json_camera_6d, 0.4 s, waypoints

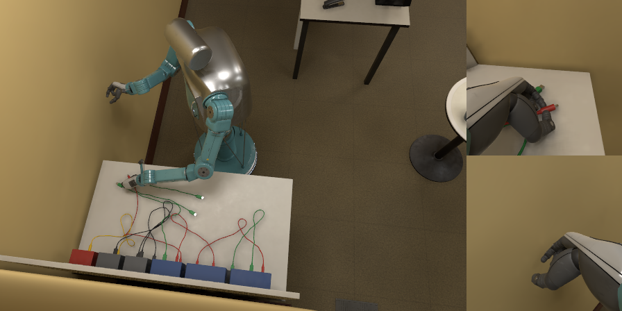R -654 -302 1875, -66 64 39, -54 -77 34, 17, tips 15 25 125, 15 70 125, 6 43 74. L -555 128 1904, -27 -11 96, 84 -52 17, 1, tips 18 -34 106, 19 -56 107, 7 -44 73. Base. Camera 1781, -4 -38 -92
{"right": {"position": [-0.654, -0.302, 1.875], "rotation": [-0.517, -0.017, -0.856, -0.540, -0.769, 0.342], "gripper": 0.017, "thumb": [0.015, 0.025, 0.125], "index": [0.015, 0.070, 0.125], "middle": [0.006, 0.043, 0.074]}, "left": {"position": [-0.555, 0.128, 1.904], "rotation": [-0.474, -0.849, -0.233, 0.839, -0.516, 0.175], "gripper": 0.001, "thumb": [0.018, -0.034, 0.106], "index": [0.019, -0.056, 0.107], "middle": [0.007, -0.044, 0.073]}, "base": [0.000, 0.000, 0.000]}

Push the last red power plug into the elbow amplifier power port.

{"right": {"position": [-0.654, -0.302, 1.875], "rotation": [-0.517, -0.017, -0.856, -0.540, -0.769, 0.342], "gripper": 0.017, "thumb": [0.015, 0.025, 0.124], "index": [0.015, 0.070, 0.125], "middle": [0.006, 0.043, 0.074]}, "left": {"position": [-0.553, 0.122, 1.889], "rotation": [-0.481, -0.845, -0.234, 0.834, -0.523, 0.175], "gripper": 0.000, "thumb": [0.020, -0.053, 0.095], "index": [0.023, -0.040, 0.096], "middle": [0.007, -0.044, 0.069]}, "base": [0.000, 0.000, 0.000]}
